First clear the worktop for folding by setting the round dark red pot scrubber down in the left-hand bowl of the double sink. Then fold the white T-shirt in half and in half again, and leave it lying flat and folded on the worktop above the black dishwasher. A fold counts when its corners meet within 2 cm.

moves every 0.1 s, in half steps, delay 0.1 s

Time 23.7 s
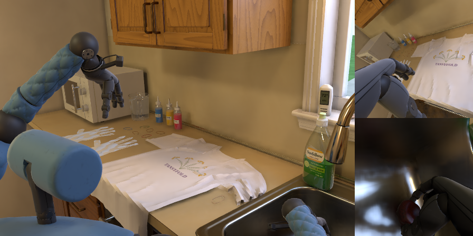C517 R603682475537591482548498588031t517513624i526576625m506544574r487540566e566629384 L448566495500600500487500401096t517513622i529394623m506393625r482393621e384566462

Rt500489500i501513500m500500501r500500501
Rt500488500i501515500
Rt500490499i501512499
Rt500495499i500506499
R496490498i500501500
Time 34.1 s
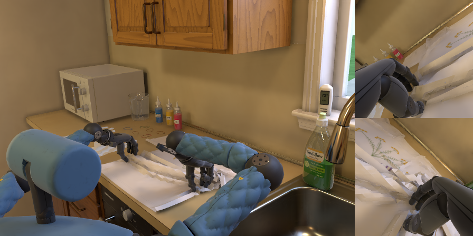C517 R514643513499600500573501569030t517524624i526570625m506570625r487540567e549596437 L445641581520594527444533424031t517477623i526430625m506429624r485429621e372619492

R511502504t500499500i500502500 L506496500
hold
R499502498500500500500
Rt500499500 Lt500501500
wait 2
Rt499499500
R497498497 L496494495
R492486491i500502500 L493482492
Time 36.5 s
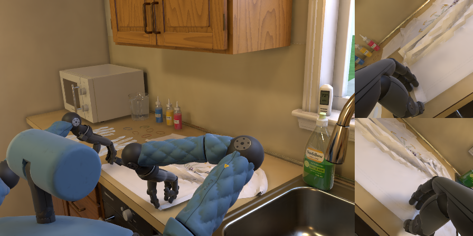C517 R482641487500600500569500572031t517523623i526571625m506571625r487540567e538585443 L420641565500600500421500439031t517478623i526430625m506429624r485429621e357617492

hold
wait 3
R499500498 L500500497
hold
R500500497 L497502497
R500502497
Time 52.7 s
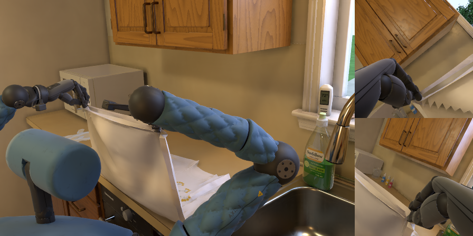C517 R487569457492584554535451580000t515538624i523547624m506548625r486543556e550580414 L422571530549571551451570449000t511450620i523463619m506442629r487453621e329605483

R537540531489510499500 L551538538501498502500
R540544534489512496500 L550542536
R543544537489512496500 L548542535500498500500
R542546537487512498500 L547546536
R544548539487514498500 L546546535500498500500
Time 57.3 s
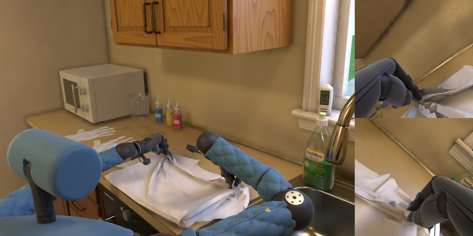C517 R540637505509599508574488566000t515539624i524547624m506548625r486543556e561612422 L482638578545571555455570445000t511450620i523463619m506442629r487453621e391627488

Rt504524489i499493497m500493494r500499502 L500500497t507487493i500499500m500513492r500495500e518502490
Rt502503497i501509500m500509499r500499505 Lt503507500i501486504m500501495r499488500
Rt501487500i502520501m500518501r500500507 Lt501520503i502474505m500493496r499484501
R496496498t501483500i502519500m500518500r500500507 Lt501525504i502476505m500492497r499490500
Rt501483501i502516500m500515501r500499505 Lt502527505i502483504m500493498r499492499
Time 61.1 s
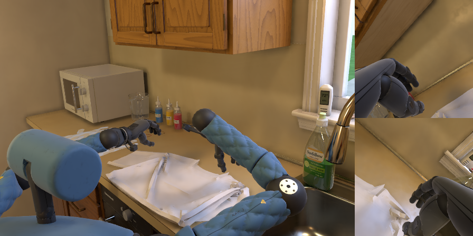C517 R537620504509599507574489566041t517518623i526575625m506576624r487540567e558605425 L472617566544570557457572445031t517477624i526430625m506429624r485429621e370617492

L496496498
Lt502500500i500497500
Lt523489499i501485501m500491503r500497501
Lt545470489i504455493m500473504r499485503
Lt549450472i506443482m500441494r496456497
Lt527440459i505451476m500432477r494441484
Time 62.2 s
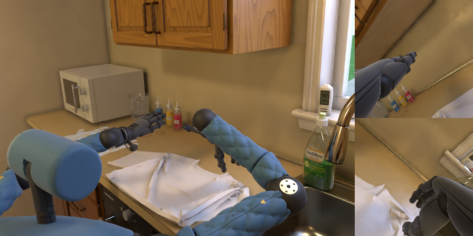C517 R537620504509599507574489566041t517518623i526575625m506576624r487540567e558605425 L471617566544570557457572445026t561400577i533360600m506353607r478359600e370617492

Lt486516516i498521516m500603488r508588508
Lt478518513i497523515m500585450r508597464
Lt482515510i498516509m500541443r505564442
Lt490506501i499510505r501519456
Lt496504502m500501490
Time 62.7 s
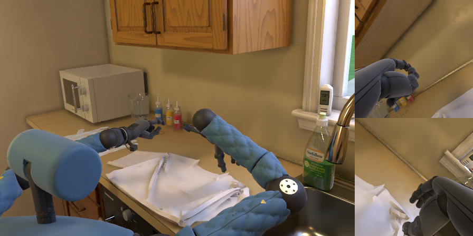C517 R537620504509599507574489566041t517518623i526575625m506576624r487540567e558605425 L471617566544570557457572445000t538421595i530388620m506459568r487464566e370617492

Lt498502501m500500496r500500494
Lt498503503m500500498r500499496
Lt498513513i500501501m500501507
Lt494541528i500502502m500494533r500499501
Lt489568528i500503503m500468554r500498504
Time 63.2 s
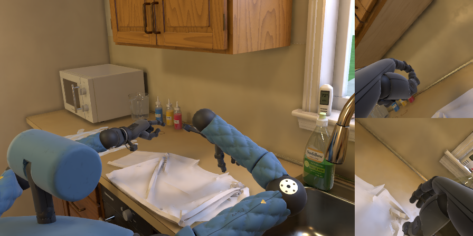C517 R537620504509599507574489566041t517518623i526575625m506576624r487540567e558605425 L471617566544570557457572445000t535429603i530390621m506461570r487463560e370617492

Lt486569515i500504502m500435548
Lt486553500i500503501m500440526r500498504
Lt491530495m500466506r500498503
Lm500487499
hold
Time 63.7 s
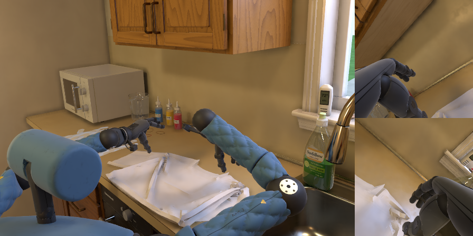C517 R537620504509599507574489566041t517518623i526575625m506576624r487540567e558605425 L471617566544570557457572445096t517511622i529398625m506396625r487460566e370617492

hold
hold
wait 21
R489496509499494498500 L492496491498504501500
R480496520497488497500 L484494482498506504500t500496501i500499500m500503500
R469494532496480493500 L474492472497508505500
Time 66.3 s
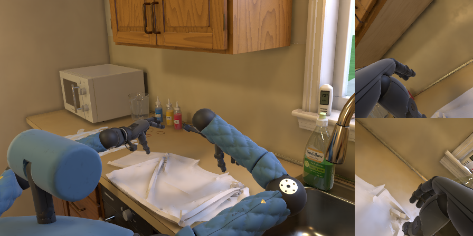C517 R537620505509599507573489568041t517518623i526575625m506576624r487540567e558605426 L471617565544570556456571445096t517513622i529398625m506393624r487460567e369616492

R463492543494474490500 L467492465497512508500t500493502i500501500
R455492555490468488500e468480549 L462488459496516511500i500503500
R446492562488464486500e460478555 L458488451493518514500t500491502i500503501m500503501r500500499
R441492566488462486500e456482559 L454486447493520514500t500497500i500501500m500502500r500500501e446458489
R441494569488460486500e451486560 L453488445492520515500t500497500i500505500m500507500r500500501
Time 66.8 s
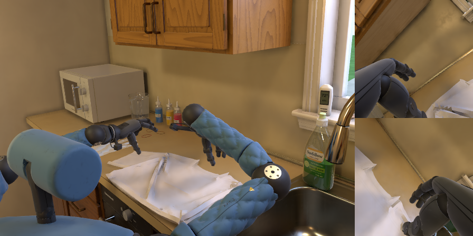C517 R527619518517599502552489585041t517518623i526575625m506576624r487540567e551600436 L463615556544576548444565449090t517505624i528400625m506397625r487460566e356610491

R442492571490458485500 L453486445492520515500t500499499i499510499m500511499
R442492568490458485500 L455488444493522514500t500495500m500512500
R442496568490460485500 L456492448495522515500t499492500i499507499m500505500r500500499
R445496568493460485500 L460490450495520515500t499494500i500504500m500505500
R448500563496460483500 L465490453496520514500i499506500m500505500
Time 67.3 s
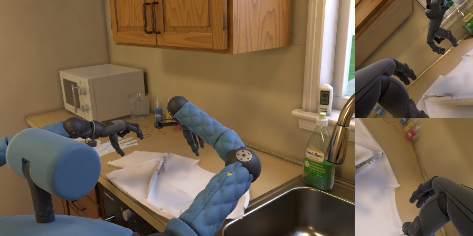C517 R511618537530595499515496599041t517518623i526575625m506576624r487540567e537597452 L451613541541584535427554458071t517498624i527410625m506410625r487460567e342602487

R451504560497458481500 L469492458499520514500t500497500i500505500
R456506559500458482500 L474494464499520514500t500497500i500505500m500505500
R457510558503460482500 L479494466500520513500t500494500i500505500m500505500
R460512555504460480500 L481496469500520513500t500497500i500504500m500505500
R460512555504460480500 L481498469502520511500t500495500i500505500m500505500
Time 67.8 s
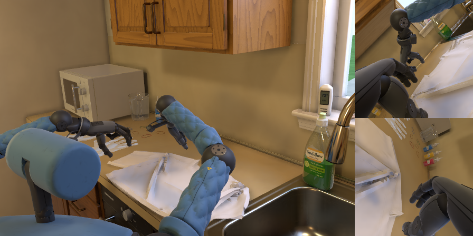C517 R499619555544589511476500597041t517518623i526576625m506576624r487540567e523598462 L443612530536589527414543472058t517492624i527418625m506417624r487460566e336602485

R462512554504460480500 L482498470502518511500i500504500m500505500
R464514550504462480500 L481498472502518511500t500494500i500505500m500505500
R467518544504464483500 L484496472501516510500t500496500i500504500m500505500
R472522538504470486500 L486498475501514510500t500496500i500504500m500505500
R479528528502478490500 L490498479501510507500t500496500
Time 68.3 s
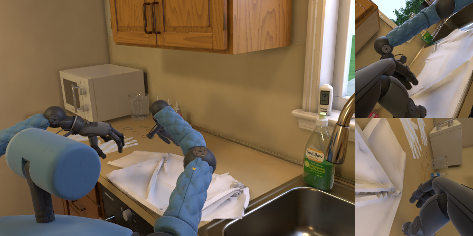C517 R489624570552580531443505582041t517518623i526576625m506576624r487540567e510602469 L437612523531592523407534489044t517485624i526425625m506424625r487460566e334603484

R487530519502484493500 L491498484501508504500t500495500i500503500m500503500
R492530509502490496500e491516508 L494498487t500495500m500502500
R497526503502494496500 L497498490t500497500e500498500
R499520498502498499500 L499496493t501490498i500505499m500505499r500500499
R499512496 Lt500498500i500501500m500501500r500500501
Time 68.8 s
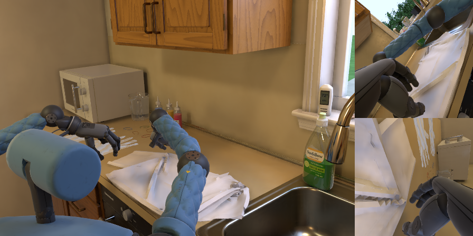C517 R485632576552576539433508574041t517518623i526575625m506576624r487540567e507606471 L435613519529593521405530495033t517479624i526429625m506429624r487460566e332603484

L499498496i500499500m500499500r500500501
hold
hold
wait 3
R502498496
R503498495
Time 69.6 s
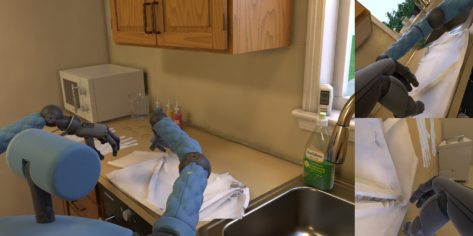C517 R485634576552576539433507574041t517518623i526576625m506576624r487540567e508607471 L435612519529593521405530495031t517477624i526429624m506429624r487460567e332602484

hold
hold
R499498496 L500498497
R499500496
R500512497
R502524499497500500500
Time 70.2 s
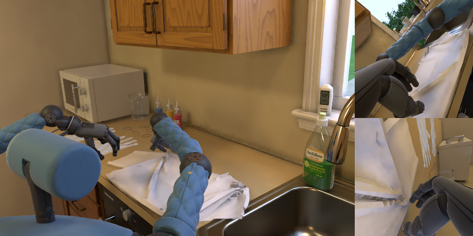C517 R485634576552576539433507574041t517518623i526576625m506576624r487540567e509607471 L435612519529593521405530495031t517477624i526429624m506429624r487460567e332602484

R502528499
R499520498
R499510496
hold
hold
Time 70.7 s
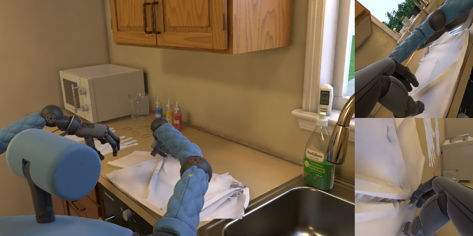C517 R486640576552576538433508574041t517518623i526576625m506576624r487540567e509610472 L435612519529593521405530495031t517477624i526429624m506429624r487460567e332603484

hold
hold
R500498497
R500498497503500500500
hold
R500500494
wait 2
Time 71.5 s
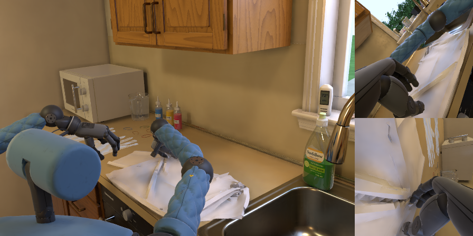C517 R486641576552576539433508574041t517518623i526576625m506576624r487540567e510611471 L435612519529593521405530495031t517477624i526429624m506429624r487460567e332602484

R503498500
R505498503
R507498505
R508498506
R509498508i500501500
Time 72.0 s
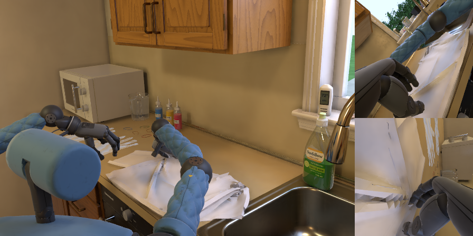C517 R487641578552576539433508574041t517518623i526575625m506576624r487540567e508611472 L435612519529593521405530495031t517477624i526429624m506429624r487460567e332603484

R509498508
R507500505
R503500500
hold
hold
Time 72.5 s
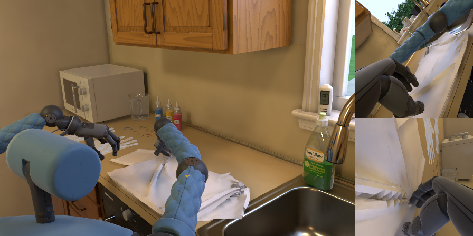C517 R488641580552576539433507574041t517518623i526575625m506576624r487540567e506612473 L435612519529593521405530495031t517477624i526429624m506429624r487460567e332603484

R500486497
R502474496499502498500
R502460496
R500450494
R505450485
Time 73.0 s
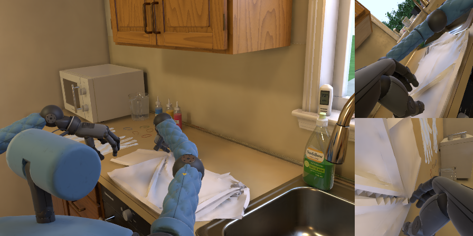C517 R489635580552576538434508574042t517518623i526576625m506576624r487540567e503609473 L435612519529593521405530495031t517477624i526429624m506429624r487460567e332603484

R510456478
R511472482
hold
hold
R507494484498502504500 L505498493501506502500
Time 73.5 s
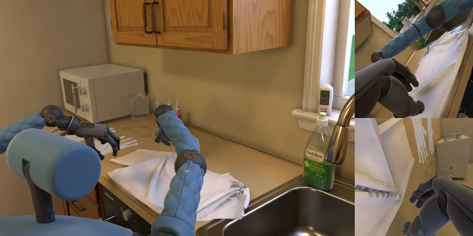C517 R490628578552576538434508574042t517518623i526576625m506576624r487540567e505606472 L435612519529593521405530495031t517477624i526429624m506429624r487460567e332602484

R517490470498502507500 L514498485503510503500
R529484454496504511500 L524500479501514504500
R534482442493506514500 L530502474502520506500
R542478430492508518500e572492464 L536504469505524506500
R549476419490508522500e577490458 L543504464505528506500
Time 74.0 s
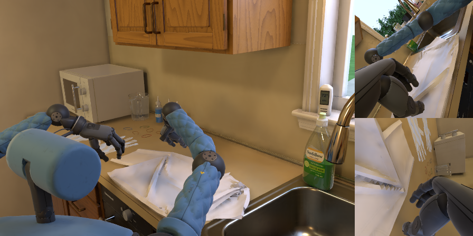C517 R498625565545583533436505577042t517518623i526576625m506576624r487540567e522604465 L442613513528594519404526510031t517477624i526429624m506429624r487460567e339603486

R554476412488508523500 L549504458505530509500
R555478411488508523500 L553504454505530509500
R558484411487508525500 L557508446505530506500
R561488411485508523500t500501500i500499500 L560510441507530505500e561498506
R562494413485508523500 L565512434507528505500
